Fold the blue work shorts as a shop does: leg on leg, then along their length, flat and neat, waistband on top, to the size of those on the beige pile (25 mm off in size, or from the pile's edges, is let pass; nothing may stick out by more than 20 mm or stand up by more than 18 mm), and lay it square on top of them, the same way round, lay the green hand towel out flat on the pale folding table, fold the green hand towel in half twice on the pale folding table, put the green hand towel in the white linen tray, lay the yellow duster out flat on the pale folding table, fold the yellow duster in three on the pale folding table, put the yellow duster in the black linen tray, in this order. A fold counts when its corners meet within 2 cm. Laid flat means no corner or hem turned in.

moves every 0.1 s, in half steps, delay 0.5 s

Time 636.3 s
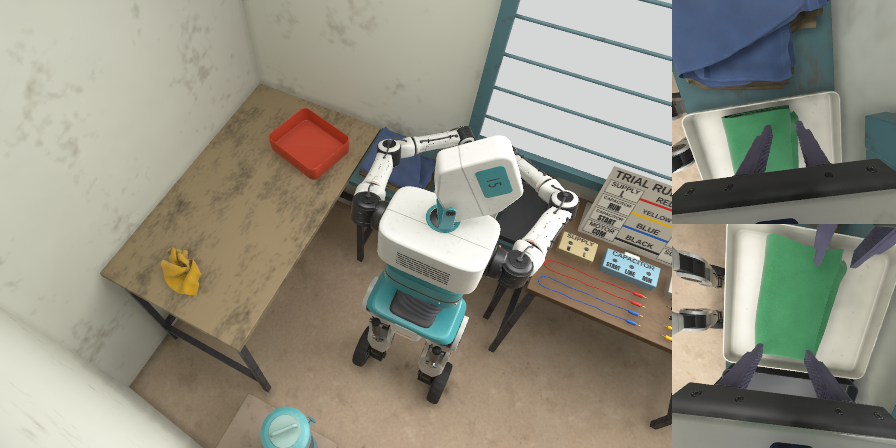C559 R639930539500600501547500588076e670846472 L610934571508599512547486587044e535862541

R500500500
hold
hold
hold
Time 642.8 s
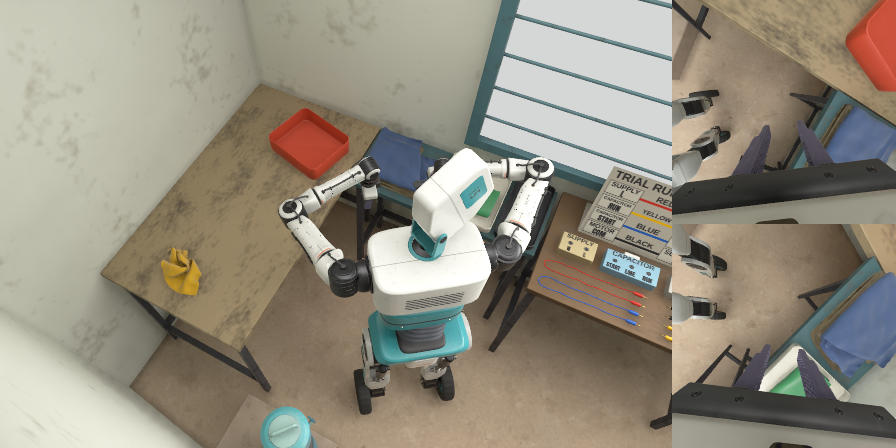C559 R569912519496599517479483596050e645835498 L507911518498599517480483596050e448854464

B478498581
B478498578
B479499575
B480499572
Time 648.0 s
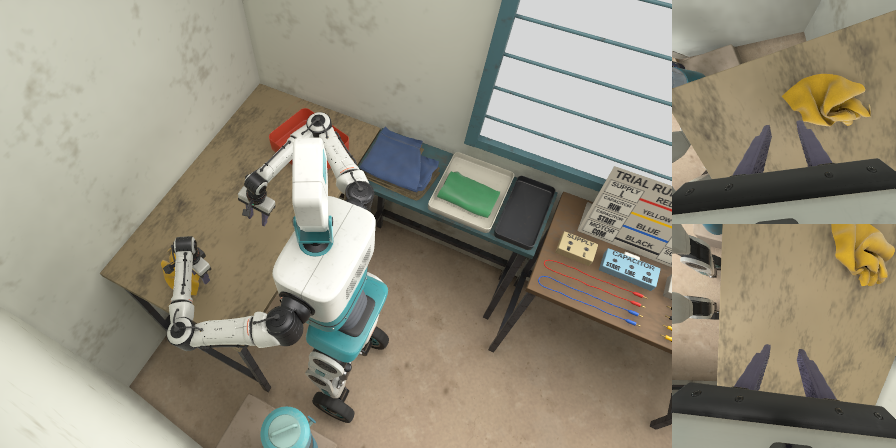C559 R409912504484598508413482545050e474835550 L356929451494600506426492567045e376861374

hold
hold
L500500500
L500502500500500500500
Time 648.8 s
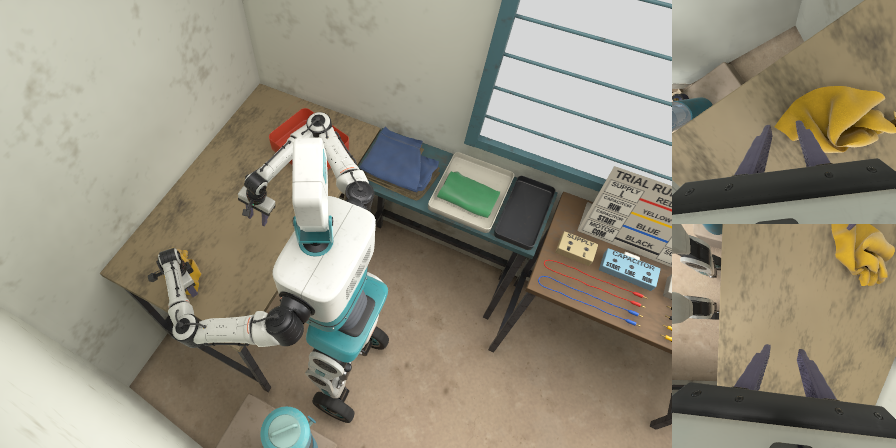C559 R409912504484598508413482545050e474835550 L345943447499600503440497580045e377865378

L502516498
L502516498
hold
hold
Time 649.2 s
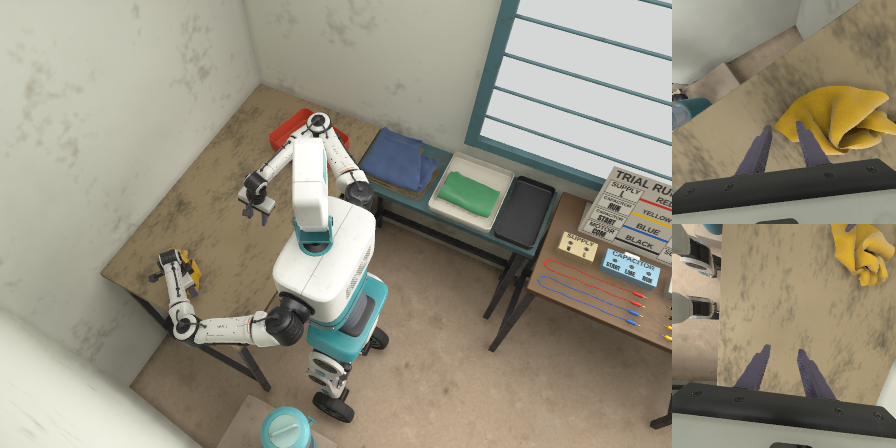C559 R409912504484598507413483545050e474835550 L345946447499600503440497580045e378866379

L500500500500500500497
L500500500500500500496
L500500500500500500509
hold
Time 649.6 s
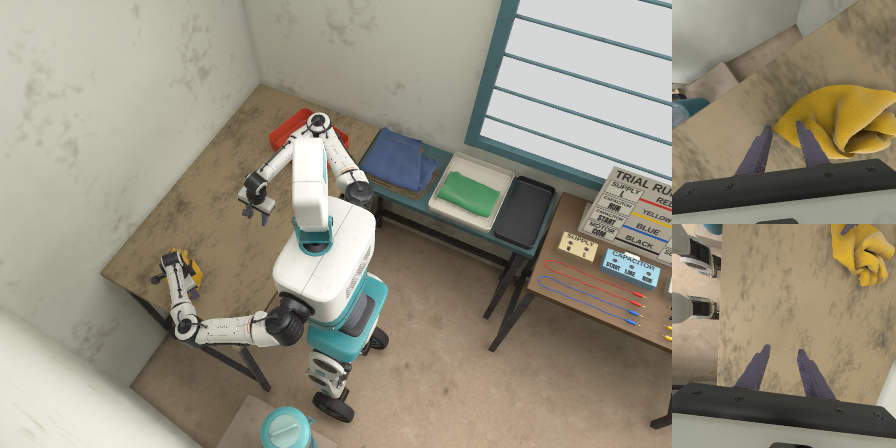C559 R409912504484598507413483545050e474835550 L346949447499600503440497580045e378868379

hold
L499500504500500500495
L495500507500500500490
L493498509500500500490
L495498509500500500490
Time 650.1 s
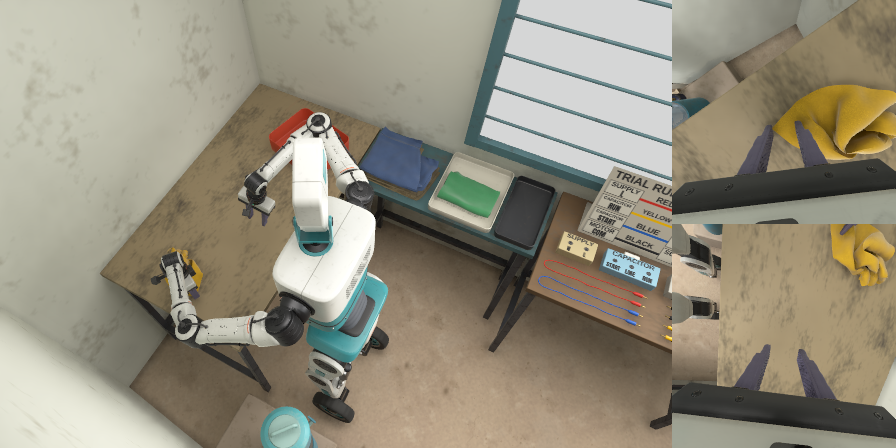C559 R409912504484598507413483545050e474835550 L345949447499600503440497580041e378868379

L495498509500500500490
L495500505500500500490
L495500505500500500490
L497500507500500500488
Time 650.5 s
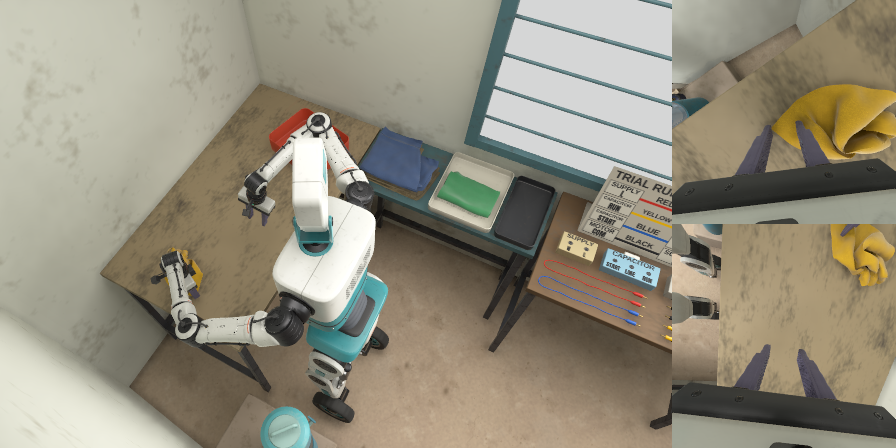C559 R409912504484598508413483545050e474835550 L345949448499600503440497580043e378868380

L497498505
L496498503500500502496
L496498503
L498500502500500500500
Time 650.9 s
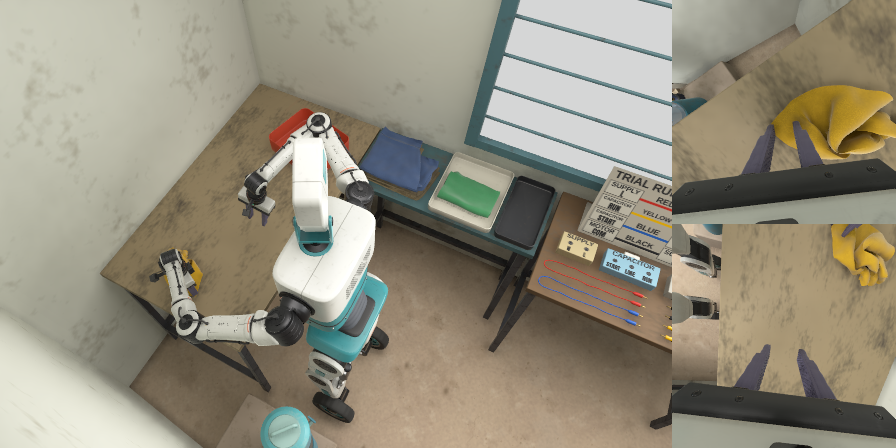C559 R409912504484598508413483545050e474835550 L344949449500600503440497580024e379868382

hold
hold
L500500500500500500493
hold
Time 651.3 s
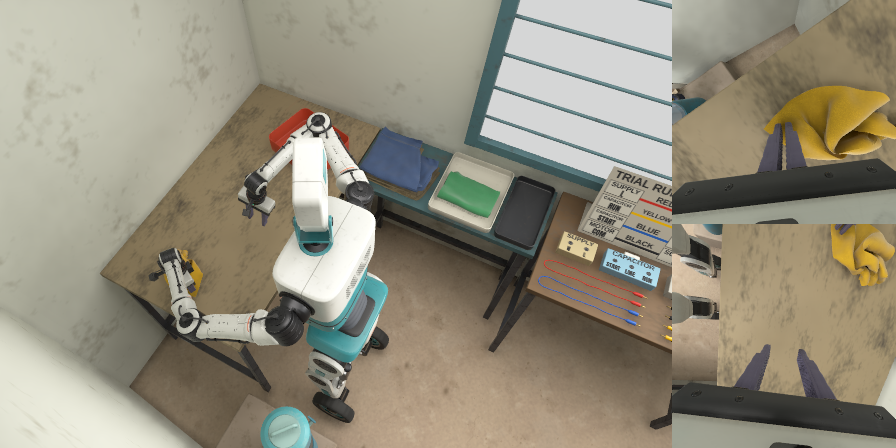C559 R409912504484598508413483545050e474835550 L343949450499600503440497580007e379868383

hold
hold
hold
hold
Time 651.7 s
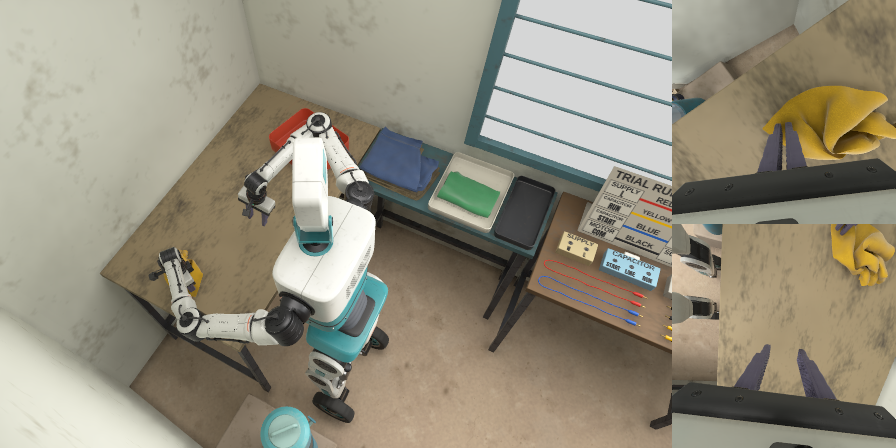C559 R409912504484598507413483545050e474835550 L343949450499600503440497580000e379868384

L498492500
L500484498500500500515
L501486496
L504496489500500500529
L506502485e495494481
L507502481500500500530
L508500483
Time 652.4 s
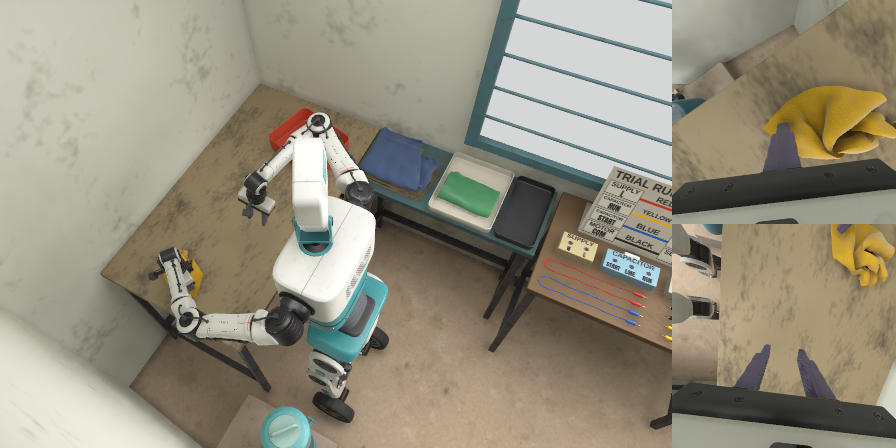C559 R409912504484598507413483545050e474835550 L343947450499600503440497580000e378867383

L506502487
L503506493
L502508498
L500510500
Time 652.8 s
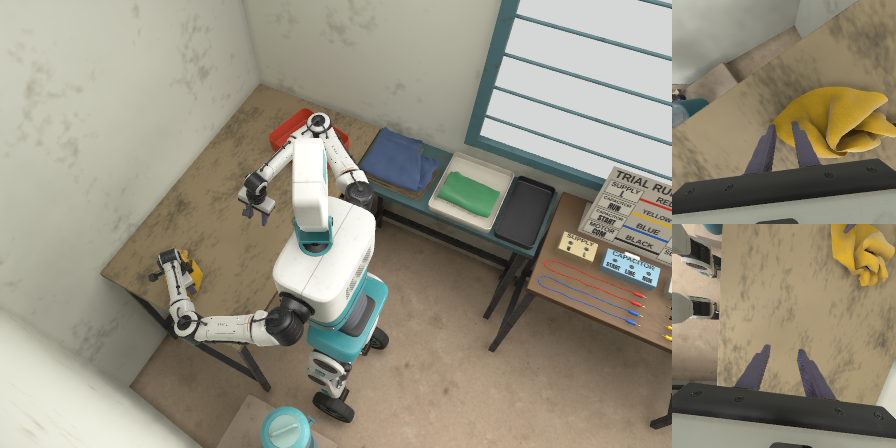C559 R409912504484598507413483545050e474836550 L344947447499600503440497580044e377866379

L500510500
L500510500
L500508500
hold
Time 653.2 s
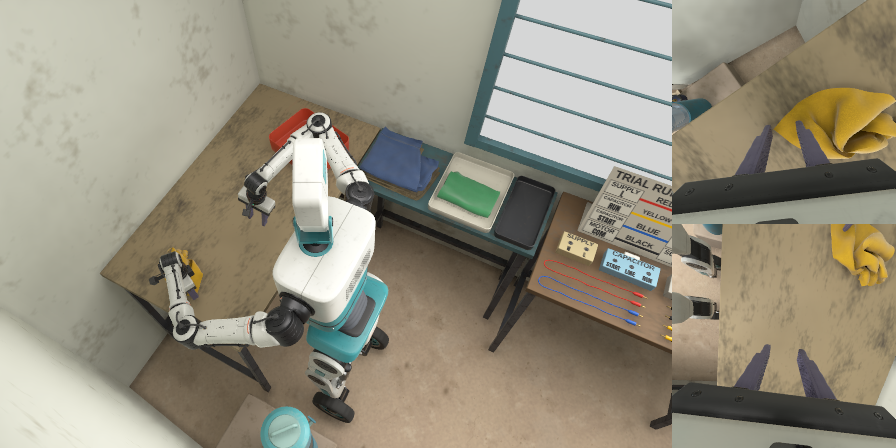C559 R409912504484598507413482545050e474836550 L345947445499600503440497580044e378866377

hold
hold
L497500505500500500494
L495500507500500500487
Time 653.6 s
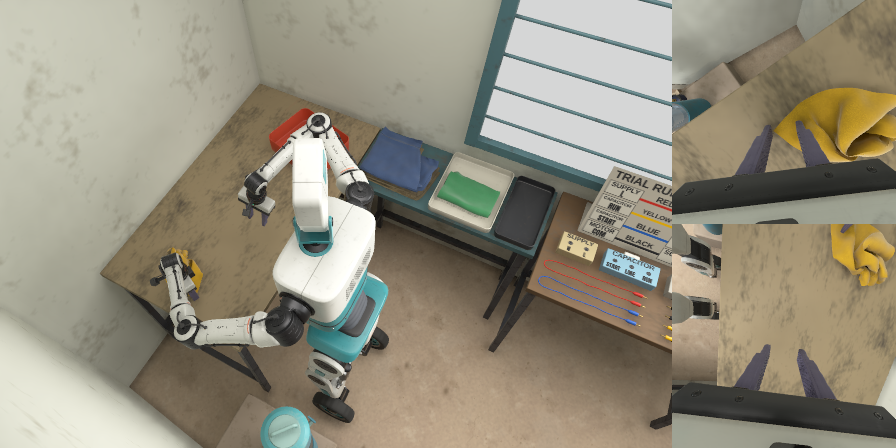C559 R409912504484598507413483545050e474836550 L345950445499600503440497580044e378867378

L493500509
L493500509500500500481
L495498507
L495500507500500500493
L495500507
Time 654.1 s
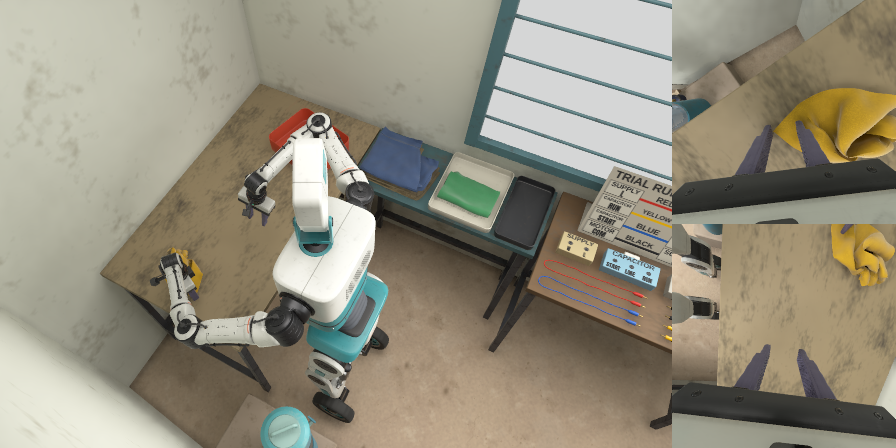C559 R409912504484598508413483545050e474836550 L344950446499600503440497580044e378867379

L497500505500500500493
L496500503
L497500505500500500496
L497500505
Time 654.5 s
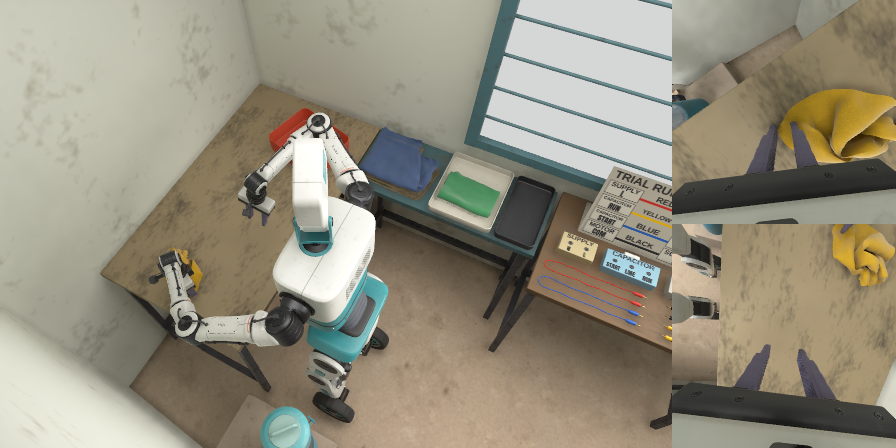C559 R409912504484598508413482545050e474836550 L343950448499600503440497580019e378867381

hold
L498502502
L498502500500500500495
L500500500
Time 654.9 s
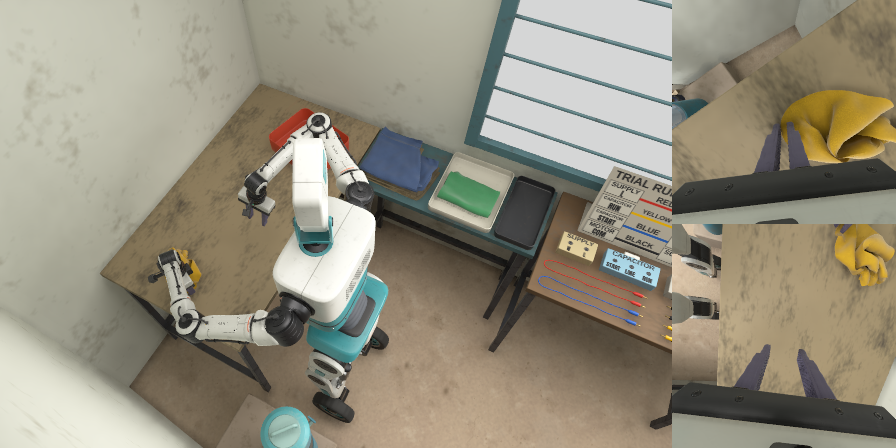C559 R409912504484598508413482545050e474836550 L342949449499600503440497580006e378867382

hold
hold
hold
hold
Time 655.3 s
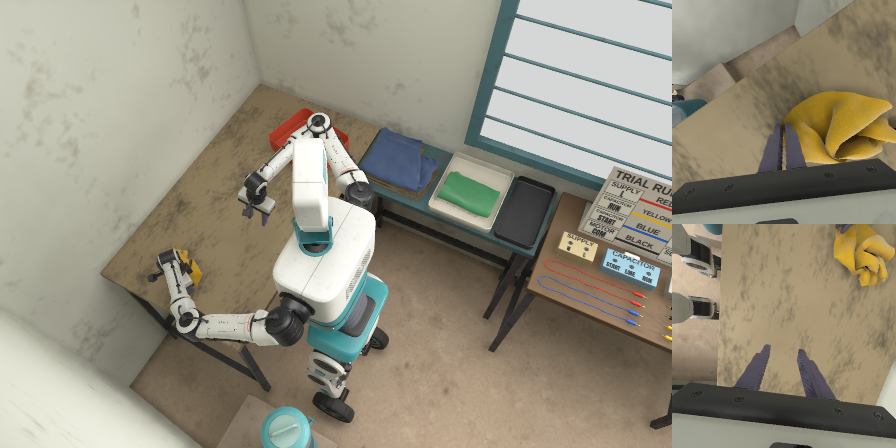C559 R409912504484598508413482545050e474836550 L342949449499600503440497580002e378867384

hold
L500502500
L500502498
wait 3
L499464506505500503500
L498426512509500509500
L496408515511500508500
L498410514513500508500
L499408518516500512500e490464463
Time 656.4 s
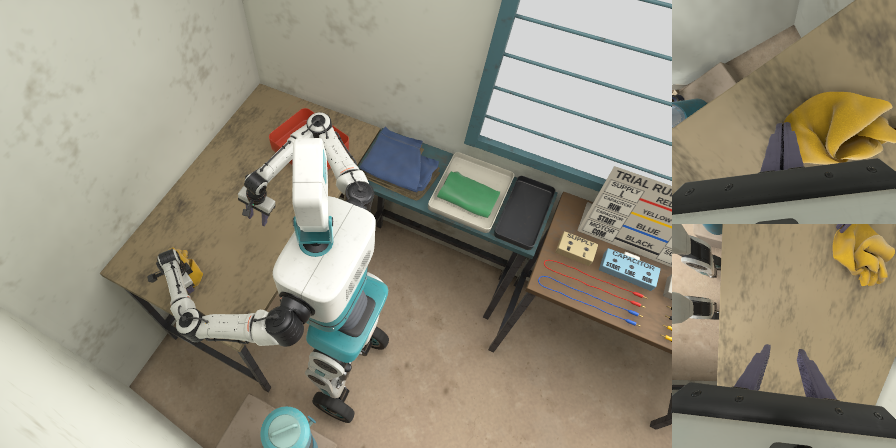C559 R409912504484598507413482545050e474836550 L342950449499600503440497580002e378867383

L499408522520500515500
L498408525523500517500
L498410527523500517500
L498408527525500517500
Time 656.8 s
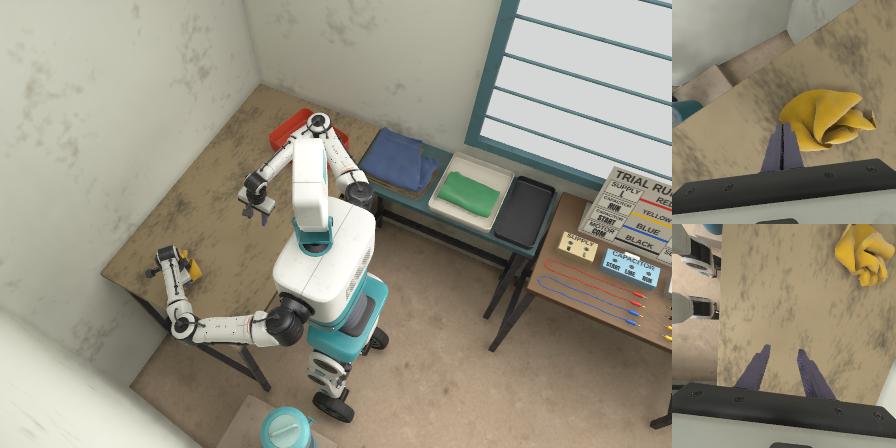C559 R409912504484598507413483545050e474836550 L341934452494599510440488579002e376861376

L500410526525500517500
L502408528523502517500e500474474
L502408528523502519500
L502410526523500519500
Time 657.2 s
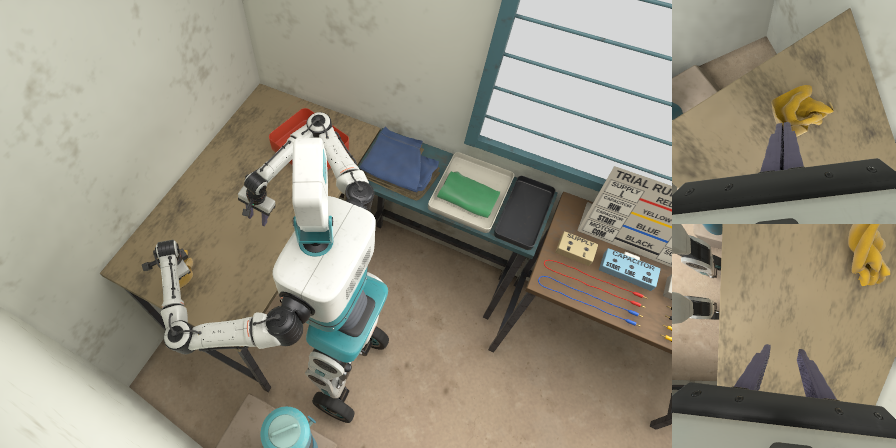C559 R409912504484598507413483545050e474836550 L341914456482595525443469576002e375855367

L504414526523500517500
L506414525523500517500
L506414523523498517500
L506414523521498517500
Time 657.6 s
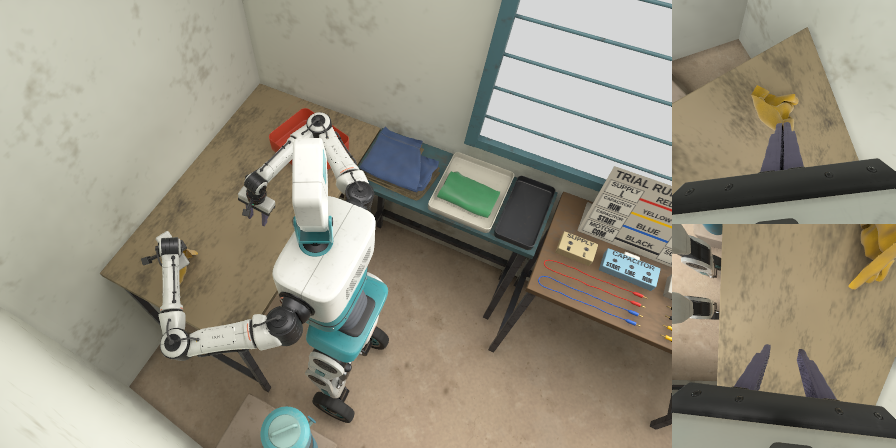C559 R409912504484598507413483545050e474835550 L341894462470586541449449569002e375850362

L506412525521498517500
L508414525521498517500
L507416523523498517500
L507416523523500517500e500482502
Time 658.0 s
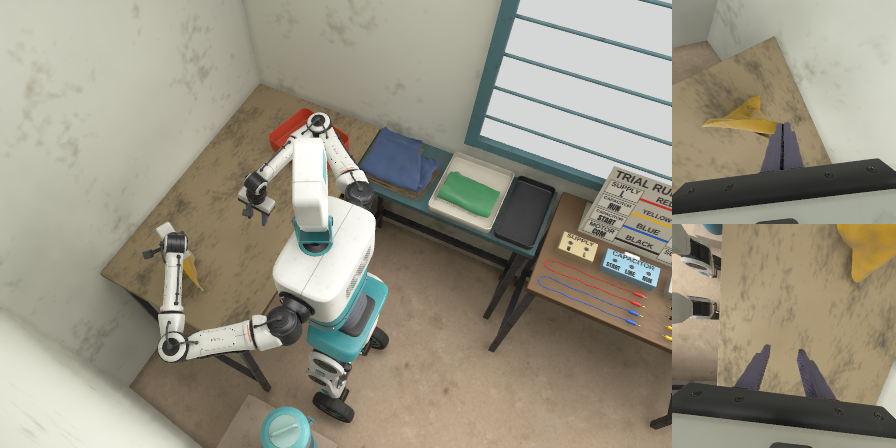C559 R409912504484598507413483545050e474835550 L342875468459573555456432558002e375847359

L505414521521498517500
L507416521521498517500
L507418521521498517500
L507420521521498517500
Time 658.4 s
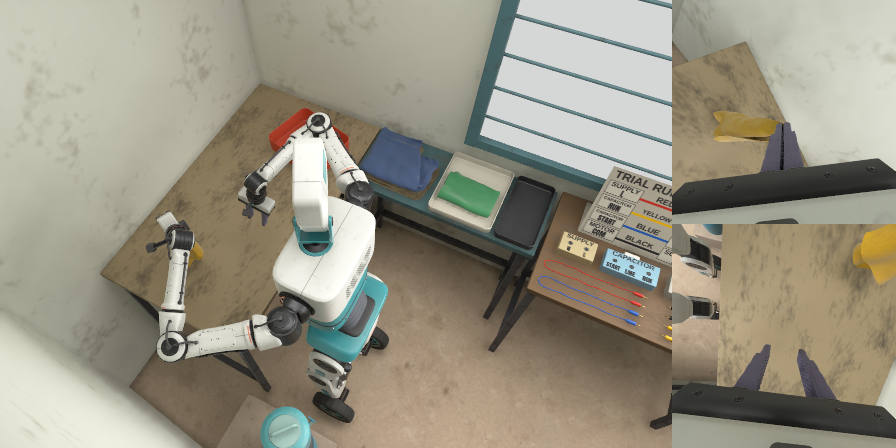C559 R409912504484598507413483545050e474835550 L344859472451560563464420547002e375845360

L509426521521498517500
L506454513514500510500
hold
hold
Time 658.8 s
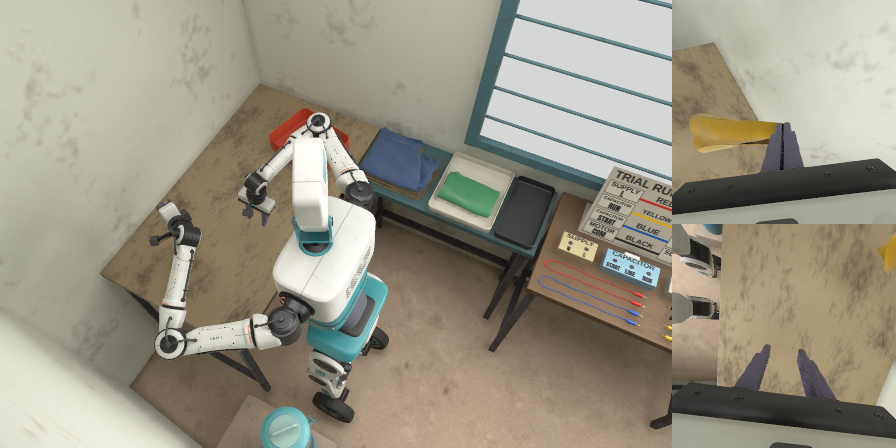C559 R409912504484598507413483545050e474835550 L345838477443540572475408532002e374841362

hold
L500500500
hold
hold
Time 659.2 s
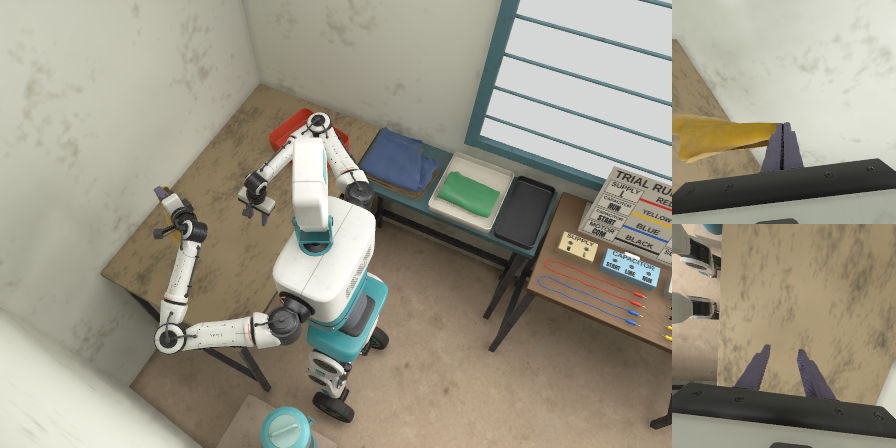C559 R409912504484598507413483545050e474835550 L347825481439526575484404520002e374840364

hold
hold
hold
hold
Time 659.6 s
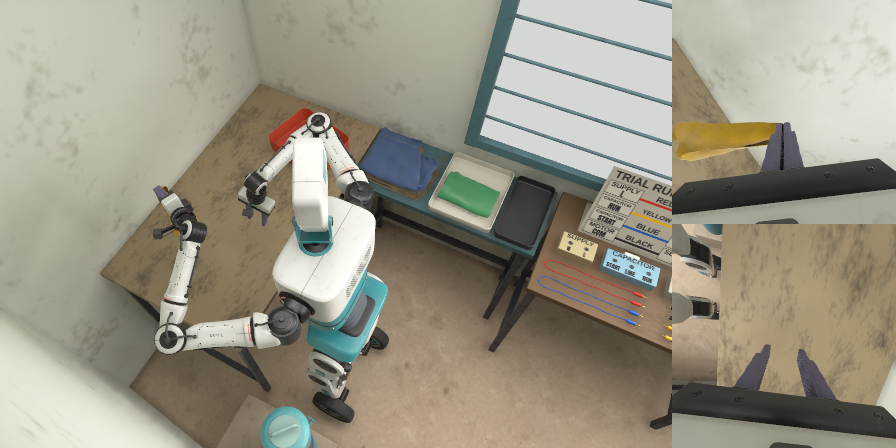C559 R409912504484598507413483545050e474835550 L347826481439526575484404521002e374840364

hold
hold
hold
hold
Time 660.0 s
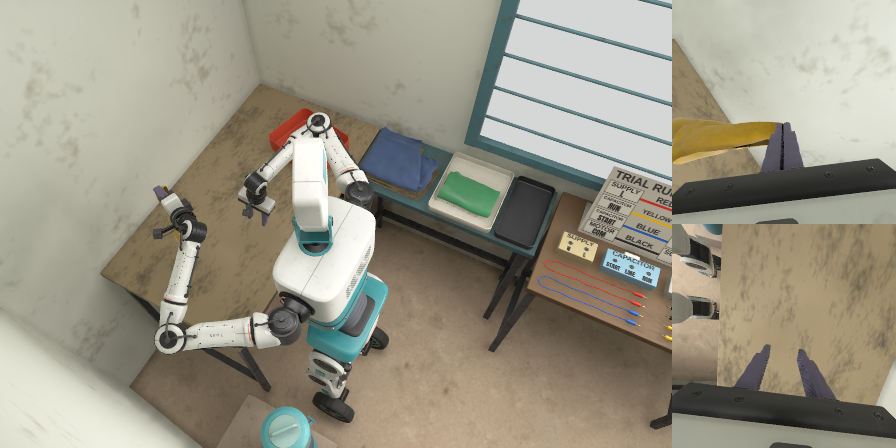C559 R409912504484598507413483545050e474835550 L347826481439526575484404521002e374840364

hold
hold
hold
hold
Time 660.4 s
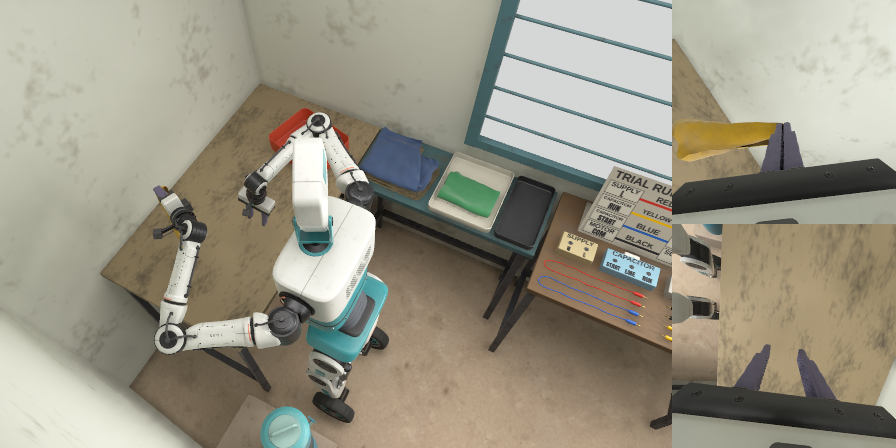C559 R409912504484598507413483545050e474835550 L347826481439526575484404521002e374840364

hold
hold
hold
hold
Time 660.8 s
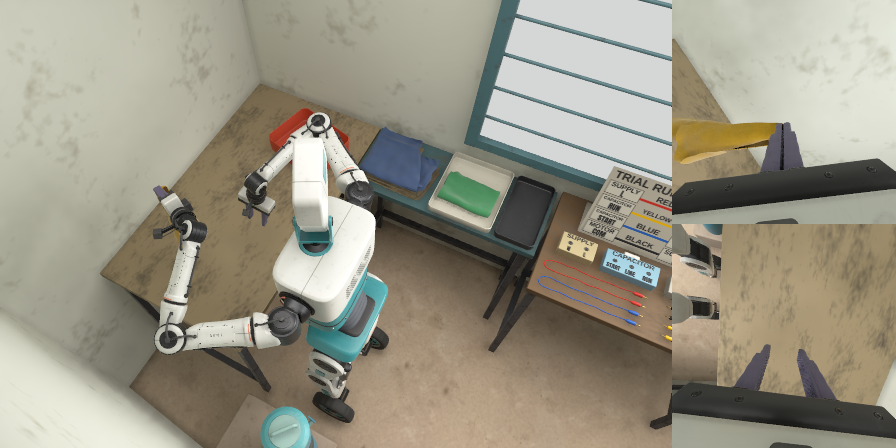C559 R409912504484598507413483545050e474835550 L347826481439526575484404521002e374840364

hold
hold
hold
hold
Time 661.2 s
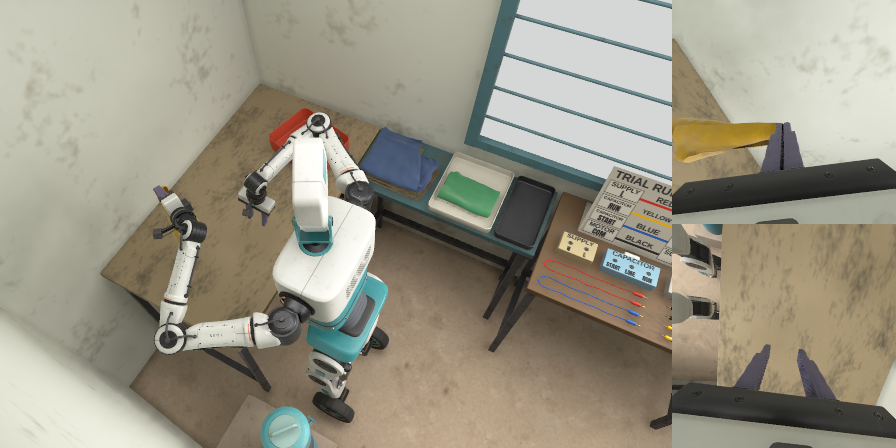C559 R409912504484598507413483545050e474835550 L347826481439526575484404521002e374840364

hold
hold
hold
hold
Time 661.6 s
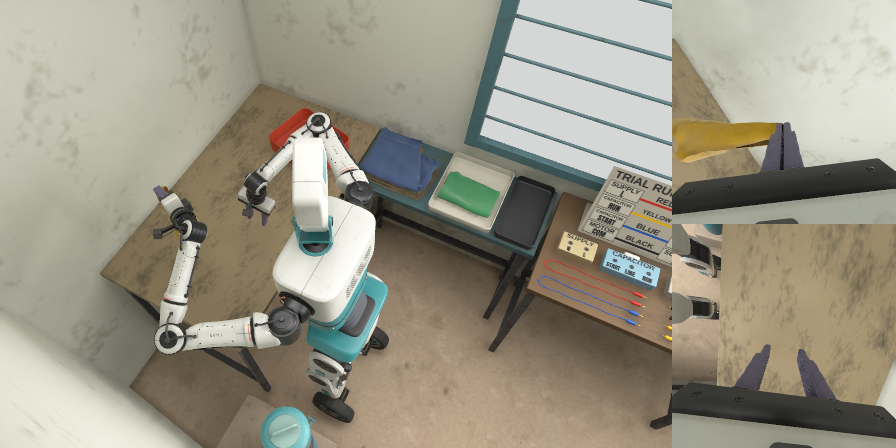C559 R409912504484598507413483545050e474835550 L347826481439526575484404521002e374840364

hold
hold
hold
hold
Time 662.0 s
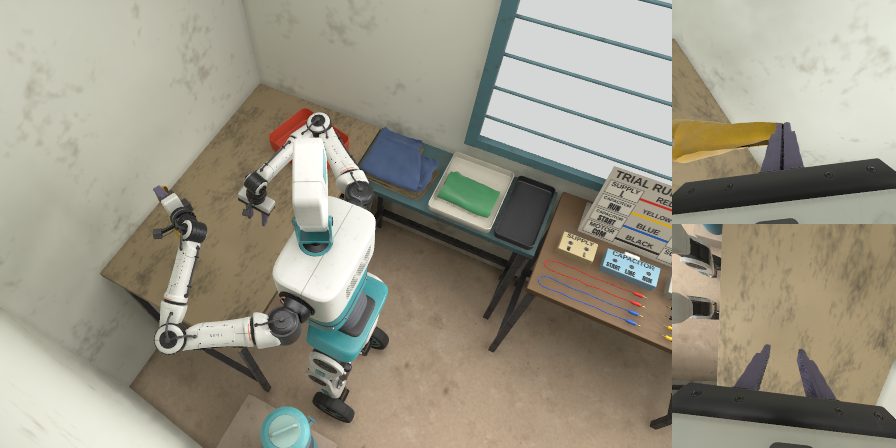C559 R409912504484598507413483545050e474835550 L347826481439526575484404521002e374840364

hold
hold
hold
hold
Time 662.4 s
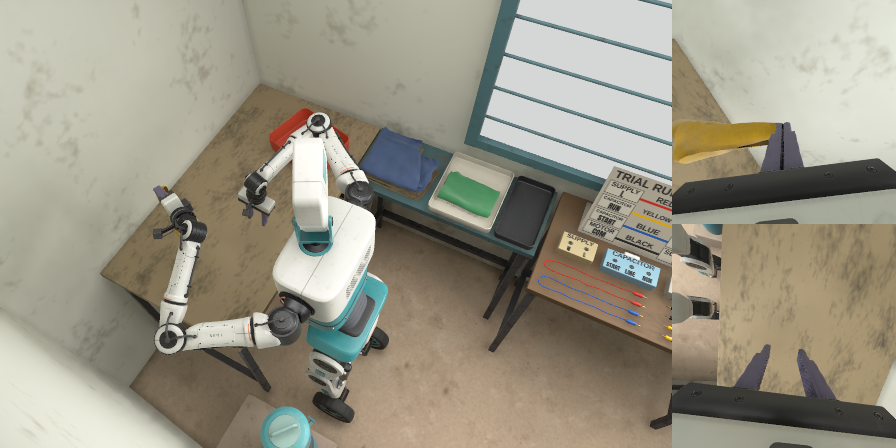C559 R409912504484598507413483545050e474835550 L347826481439526575484404521002e374840364

hold
hold
hold
hold
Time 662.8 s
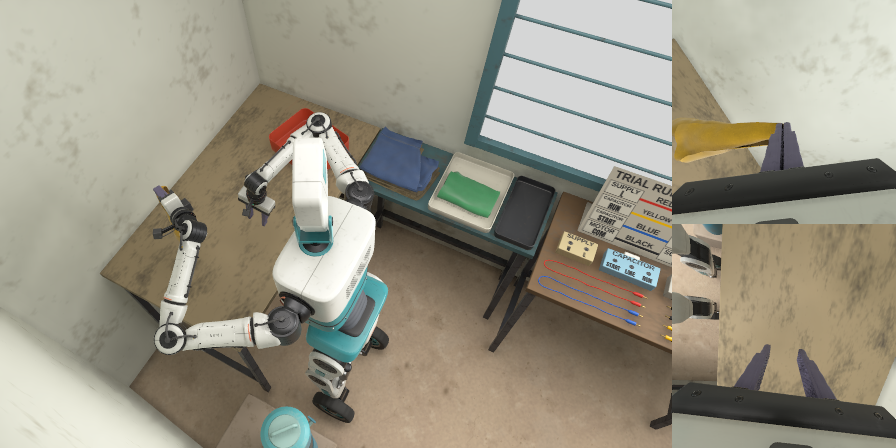C559 R409912504484598507413483545050e474835550 L347826481439526575484404521002e374840364

hold
hold
hold
hold
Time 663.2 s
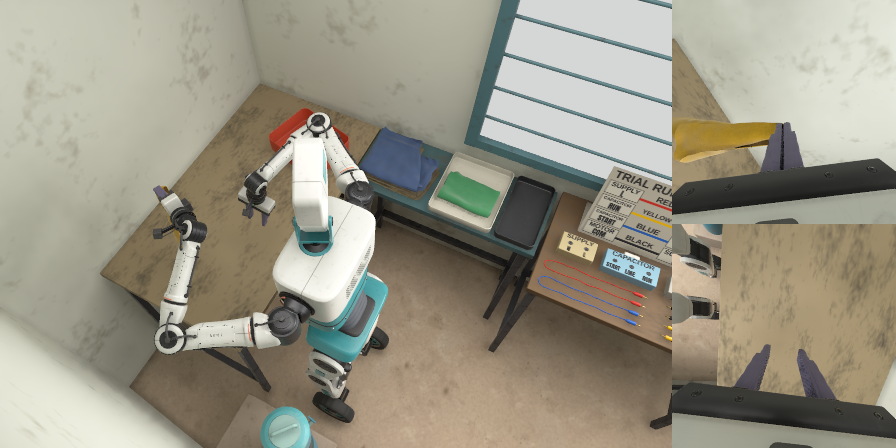C559 R409912504484598507413483545050e474835550 L347826481439526575484404521002e374840364

hold
hold
R490494501502494512500
R480492503506488525500
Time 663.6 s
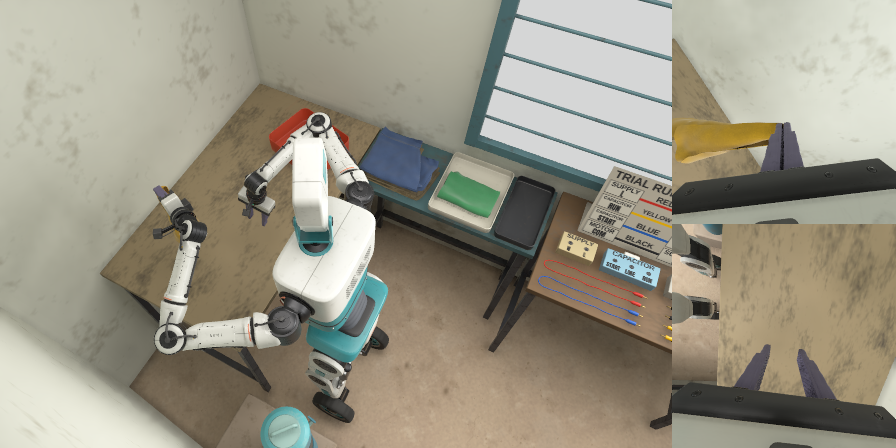C559 R409912504484598507413483545050e474835550 L347826481439526575484404521002e374840364

R477492506506486529500
R477496506506486529500
R476496504506486529500
R478494503506488529500
R478492503506488529500
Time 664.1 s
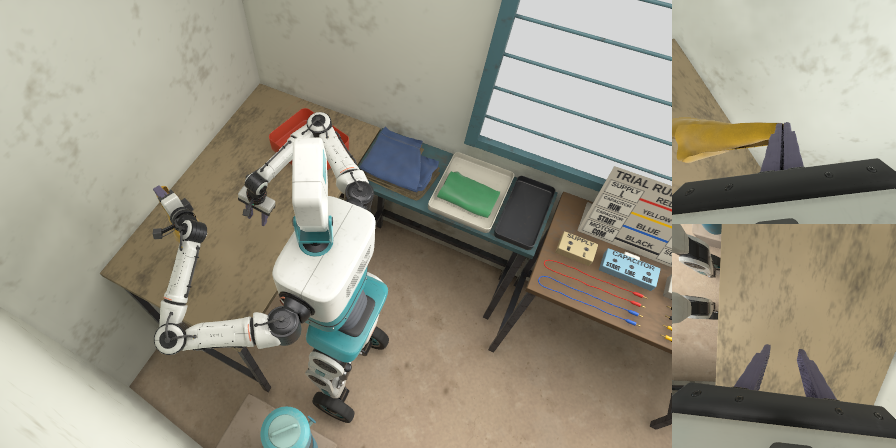C559 R407911504478597508412477542050e476836552 L347826481440526575484404521002e374840364

R476492504506486529500
R476492504506486529500
R478492503506486529500
R480492501506486529500
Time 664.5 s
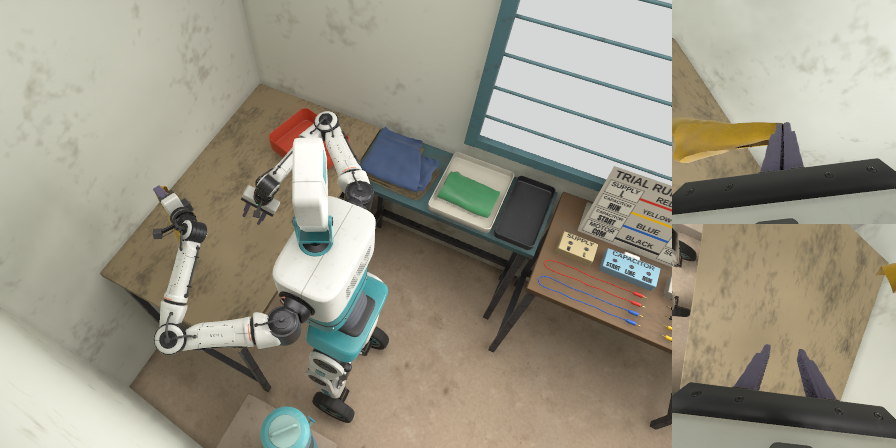C559 R402910505456589510416456532050e483838554 L347826481440526575484404521002e374840364

R480490501506486529500
R478490503506486529500
R480490503504486530500
R480490501504486530500
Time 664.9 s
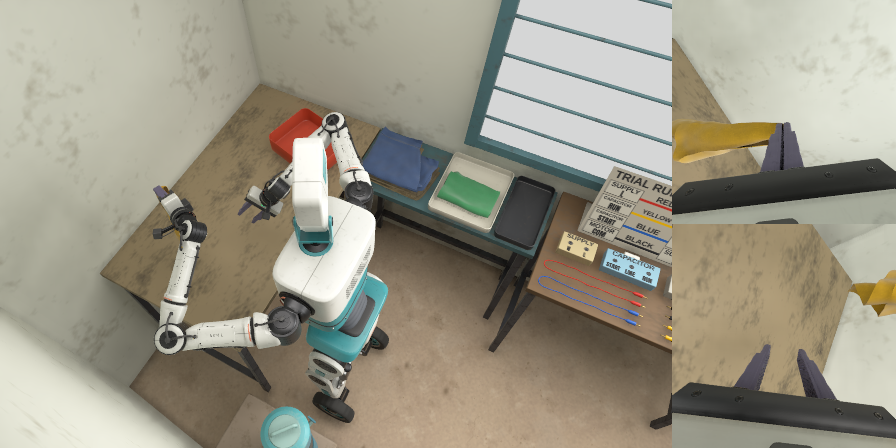C559 R397908506437577508425437521050e490843556 L347826481440526575484404521002e374840364

R480488501507486531500
R480488501507486531500e526522500
R484490502506488527500
R490494499505492518500
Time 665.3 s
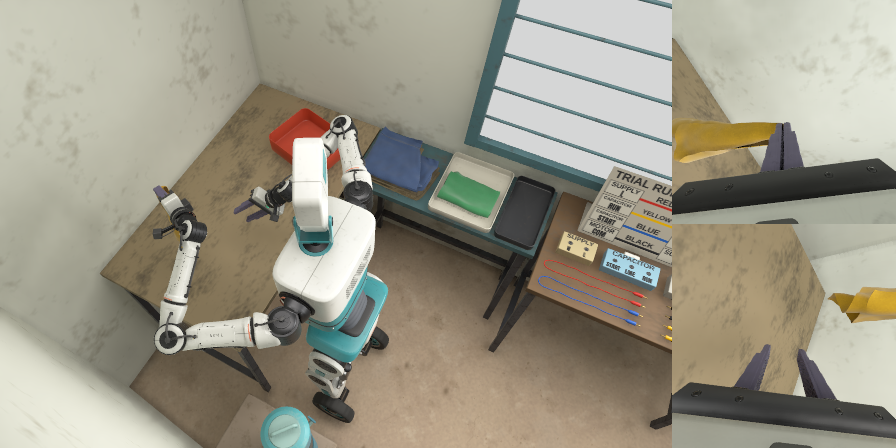C559 R393906506421561504439421510050e497848557 L347826481440526575484404521002e374840364

hold
R500498500
hold
hold
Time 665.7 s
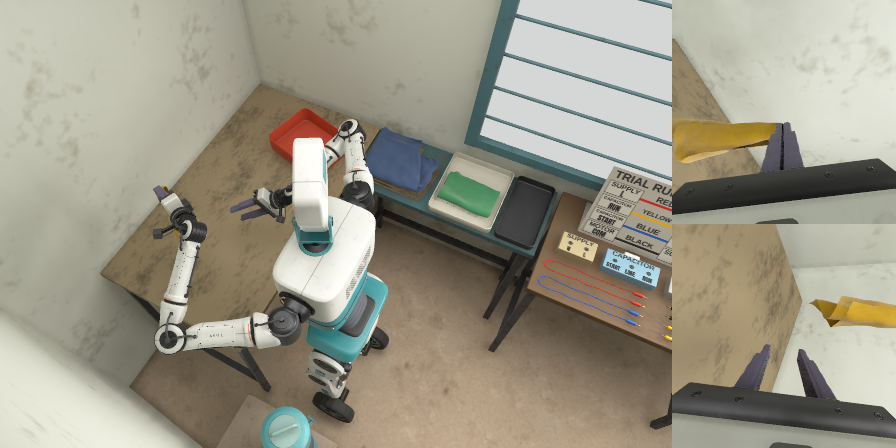C559 R389904506409542498458409501050e503854557 L347826481440526575484404521002e374840365

hold
hold
hold
hold
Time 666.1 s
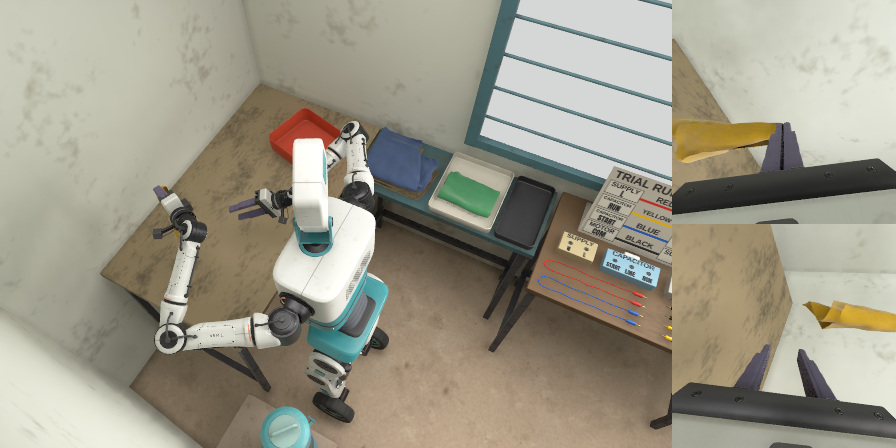C559 R388903506407537496463407499050e504854557 L347826481439526575484404521002e374840365

hold
hold
hold
hold
hold
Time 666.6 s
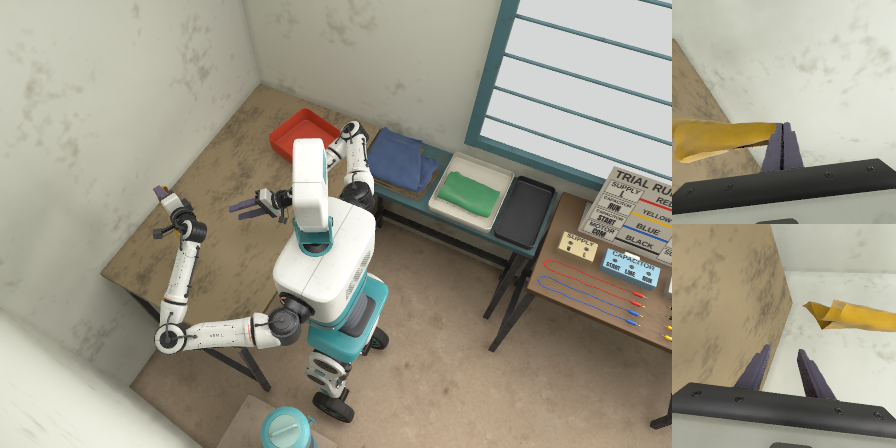C559 R388903506407537496463407499050e504854557 L347826481439526575484404521002e374840365

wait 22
R498492498489506506500 L501500508500496502500
R496484499477514511500 L502502516500492502500
R496482499473516512500 L505502519500490500500
R496480499475516512500 L505500518500488500500
R495480497476516514500 L504498516500488500500
R495482497474516514500 L505500518500490500500
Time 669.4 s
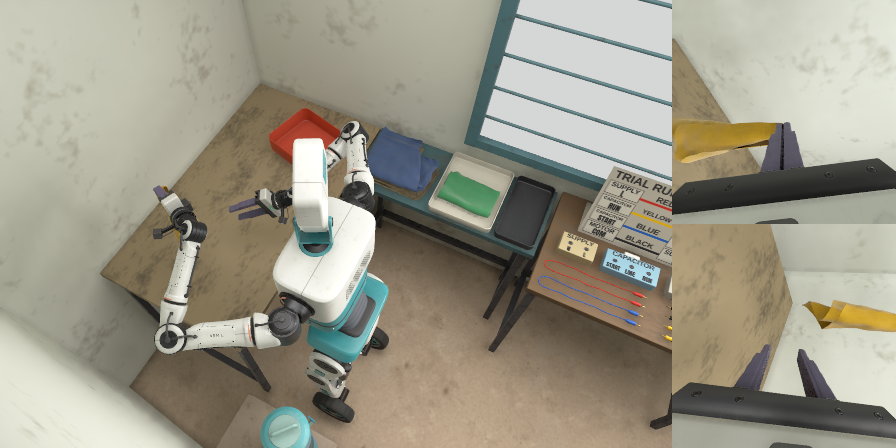C559 R388903506407537497463407500050e504855557 L347826481439526575484404520002e374840366

R496484499473516512500 L505500518500490500500
R496482499475516512500 L505500518502490500500
R496482499476516514500 L505500518502490500500
R498482498476516514500 L505500518500490500500
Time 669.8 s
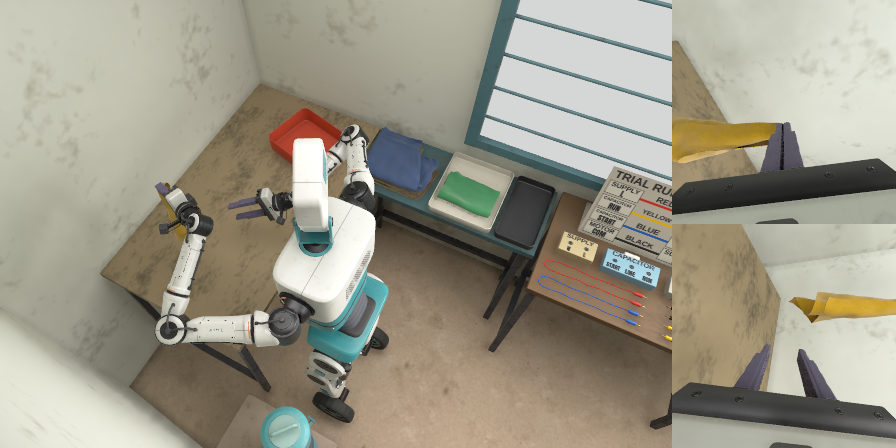C559 R387899506404528502473406521050e503861556 L348826485433526570483403519002e374839374

R498484498475516512500 L505500518500490500500
R496482499475516512500e478522487 L505500518500490500500
R496484501476518514500 L504500516500490502500
R496482501476518514500 L505500518500490500500
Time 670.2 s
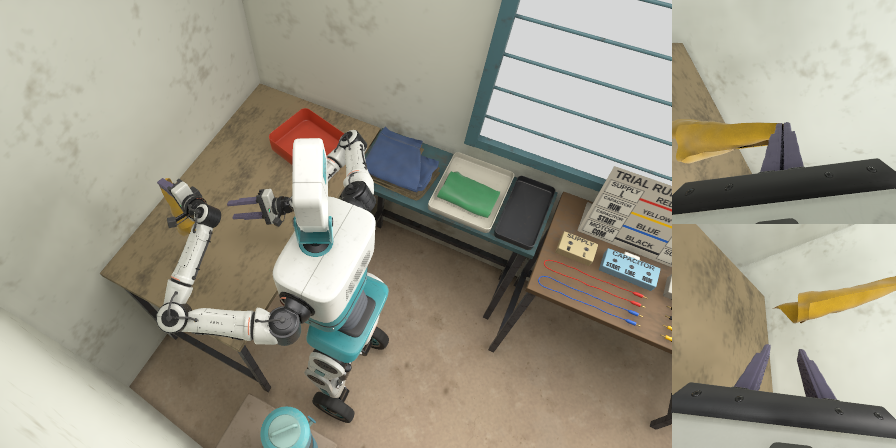C559 R386895506402520509486410542050e501866554 L348826489428526565481403517002e374837381

R496486499473516512500 L505502518500492500500
R496484499473516512500 L507500517500492500500
R498484498475516512500 L505500518500490500500
R498484500476516514500e473524482 L505500518500490500500
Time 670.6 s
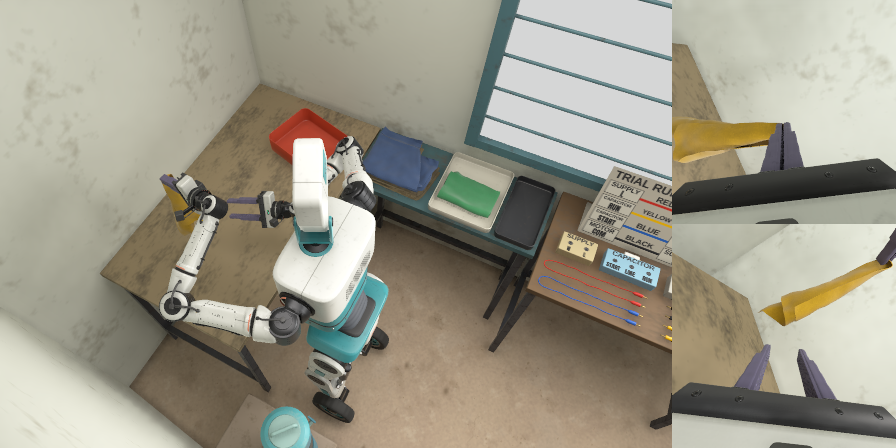C559 R385891505402513518500419559050e497872551 L349826493424526559479403516002e376835389

R498484500476516514500 L507502517500490500500
R498484498475516512500 L506500515500490500500
R498484498475516512500 L504500516500490502500
R498484500476516514500 L505502518500490502500
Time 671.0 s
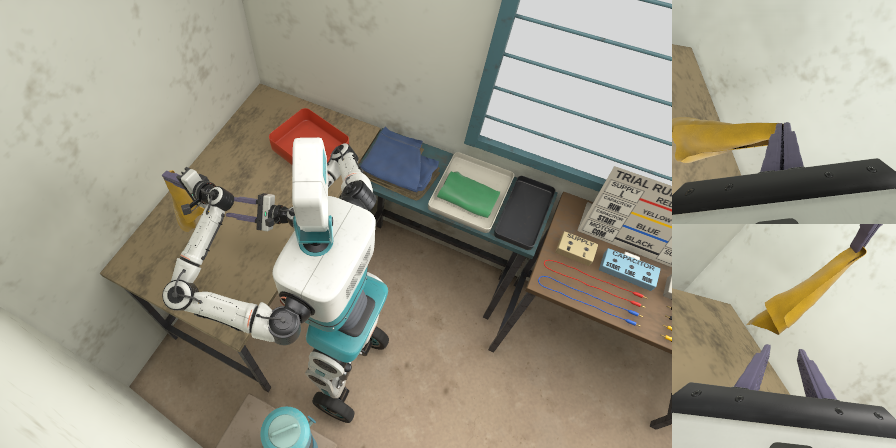C559 R384888506404508528516433573050e492879547 L351826496420526554479403515002e378833397

R500486500476516514500 L505502518500490500500
R500486498473516512500 L507498517502490500500
R498486498473516512500 L507500517502490500500
R498486498475516512500e469518468 L505502518500492500500
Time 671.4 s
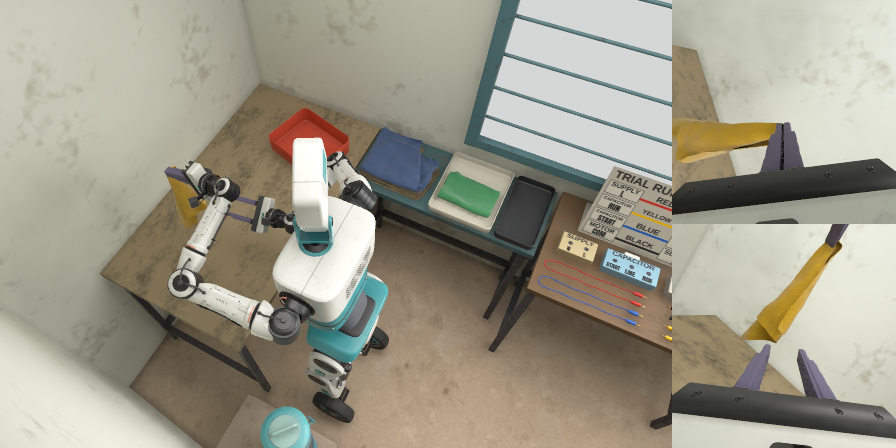C559 R384884506408505538531450581050e486884542 L352826500416526547477403513002e381832404

R498486498475516512500 L505502518500492500500
R498486498476516514500 L506500515500490500500
R500486498476516514500 L507500517500490500500
R500486500477516511500 L506500515500492500500
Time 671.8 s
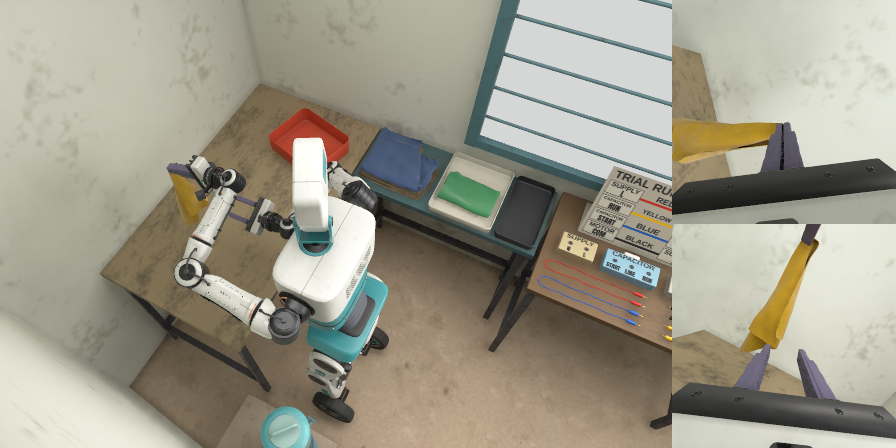C559 R384881505412505548545470584050e481890535 L353826504412526541477403511002e385830412

R500492498485510506500 L503500510500494500500
hold
hold
hold
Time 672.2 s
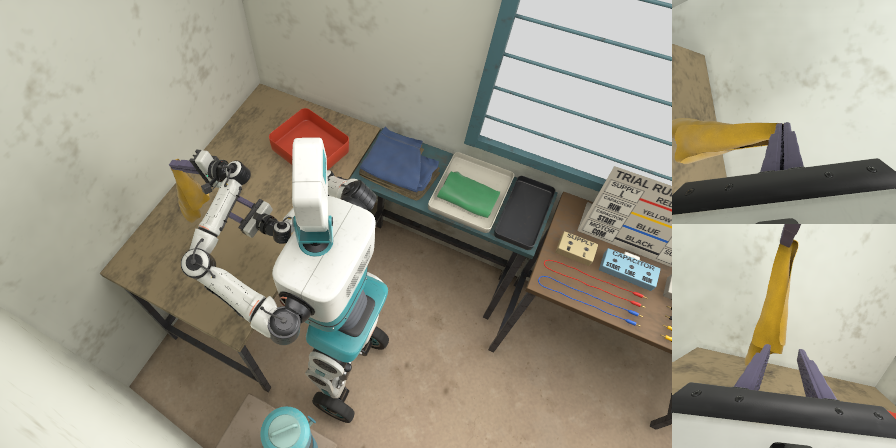C559 R383878505418507557557490582050e474894528 L354827508410526535476403510002e390829418

hold
hold
hold
hold
